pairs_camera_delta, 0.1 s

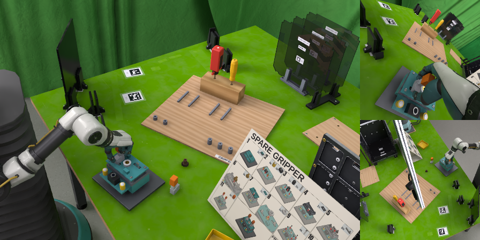R -208 120 1328, -3 75 66, 68 -47 56, 31, tips 15 23 124, 23 69 125, 6 69 125, -10 43 56, -22 41 51. Base. Camera 1088, 3 -75 -66

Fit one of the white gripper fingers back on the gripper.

position x=-1 y=-1 z=-2 rotation rx=-0.1 ry=-0.1 rz=+0.0 grip=+9 thumb thumb_x=+0 thumb_y=-7 thumb_z=+0 index index_x=+0 index_y=+7 index_z=+0 middle middle_x=+0 middle_y=+8 middle_z=+0 ring ring_x=+0 ring_y=+0 ring_z=+1 little little_x=+1 little_y=+0 little_z=+0 | base forward=+0 left=+0 turn_left=+0.0
